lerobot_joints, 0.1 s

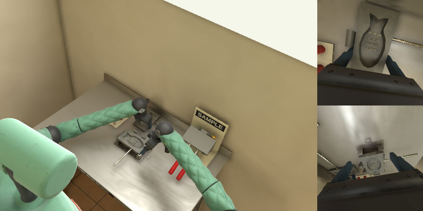R joints 62 30 -76 106 -108 75 162, 707 50 109, 1 35 -94, -100 2 0, 110. L joints 38 28 -39 90 -144 91 33, 876 217 16, 26 -1 -97, -2 -100 0, 92. Torso joints 799. Camera -50 -414 1348, 60 35 -72, 59 -80 10
{"right_j1.pos": 62.2, "right_j2.pos": 30.4, "right_j3.pos": -76.3, "right_j4.pos": 105.9, "right_j5.pos": -107.7, "right_j6.pos": 75.4, "right_j7.pos": 162.1, "right_grip.pos": 100, "left_j1.pos": 38.2, "left_j2.pos": 28.2, "left_j3.pos": -39.3, "left_j4.pos": 89.6, "left_j5.pos": -144.2, "left_j6.pos": 90.9, "left_j7.pos": 32.6, "left_grip.pos": 84, "t1.pos": 799.1}

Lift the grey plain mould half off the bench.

{"right_j1.pos": 62.1, "right_j2.pos": 30.5, "right_j3.pos": -76.3, "right_j4.pos": 105.9, "right_j5.pos": -107.7, "right_j6.pos": 75.4, "right_j7.pos": 162.1, "right_grip.pos": 100, "left_j1.pos": 38.4, "left_j2.pos": 28.3, "left_j3.pos": -39.3, "left_j4.pos": 90.0, "left_j5.pos": -143.9, "left_j6.pos": 91.3, "left_j7.pos": 32.7, "left_grip.pos": 74, "t1.pos": 799.2}
